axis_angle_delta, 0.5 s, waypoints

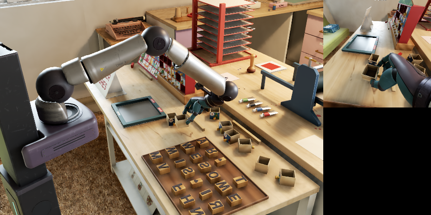R 553 -100 68, -49 27 -83, 49 87 0, 25, tips 15 19 124, 15 73 126, 6 45 63, -10 42 56, -22 41 51. Base. Camera -316 -928 788, 58 65 -49, 74 -67 -3

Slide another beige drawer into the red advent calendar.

position: 1.0 2.7 2.7; rotation: 0.00 0.00 -1.00 23.1; gripper: 1.0; thumb: 0.1 1.2 -0.2; index: 0.1 -1.2 -0.2; middle: 0.0 0.0 0.1; ring: 0.0 0.2 -0.1; little: 0.1 0.0 0.1
